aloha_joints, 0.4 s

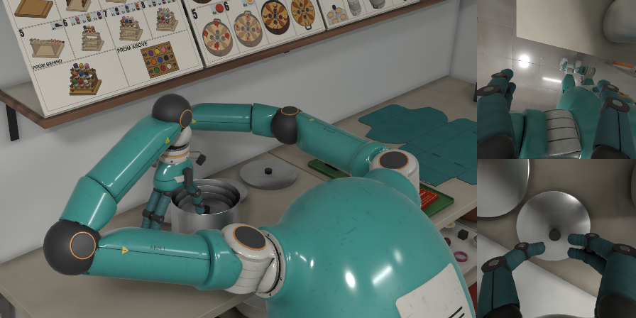R joints 119 31 -80 46 -80 88 85, 651 -51 46, -5 6 -100, -70 71 8, 31, tips 0 -25 130, 12 23 131, -12 23 131. L joints 134 102 -45 135 -34 112 -1, 245 264 296, 0 0 -100, 17 -99 0, 126, tips 0 75 145, 12 -74 147, -12 -74 147. Torso joints 354. Base. Camera -753 1033 1110, 64 -60 -47, -68 -73 1
[2.341, 1.779, -0.778, 2.353, -0.587, 1.962, -0.010, 1.00, 0.000, 0.075, 0.145, 0.012, -0.074, 0.147, -0.012, -0.074, 0.147, 2.080, 0.547, -1.404, 0.805, -1.399, 1.538, 1.490, 0.24, 0.000, -0.025, 0.130, 0.012, 0.023, 0.131, -0.012, 0.023, 0.131, 0.354, 0.000, 0.000, 0.000]

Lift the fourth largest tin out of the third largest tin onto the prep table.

[2.343, 1.736, -0.792, 2.349, -0.608, 1.947, 0.091, 0.87, 0.000, 0.063, 0.146, 0.012, -0.062, 0.147, -0.012, -0.062, 0.147, 2.072, 0.656, -1.399, 0.979, -1.395, 1.535, 1.556, 0.44, 0.000, -0.038, 0.136, 0.012, 0.041, 0.141, -0.012, 0.040, 0.141, 0.354, 0.000, 0.000, 0.000]
